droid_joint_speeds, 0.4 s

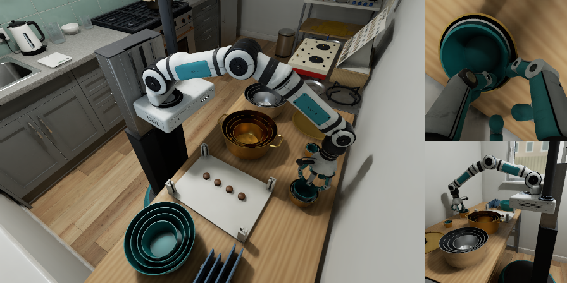R joints -14 63 62 -11 60 -61, 718 127 69, -4 -18 -98, 16 97 -18, 28, tips 0 -12 146, 29 -8 147, 16 22 108, -16 22 108, -31 -9 147. Torso joints 763. Base. Camera 706 -472 835, -43 52 -74, 79 61 -3

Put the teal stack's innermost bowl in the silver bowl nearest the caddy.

[0.00, 0.00, 0.00, 0.00, 0.00, 0.00, 0.84, 0.000, -0.024, 0.006, 0.009, 0.004, 0.000, 0.000, 0.000, 0.000, 0.000, 0.000, 0.000, 0.002, 0.005, -0.002, 0.000, 0.000, 0.000, 0.000]
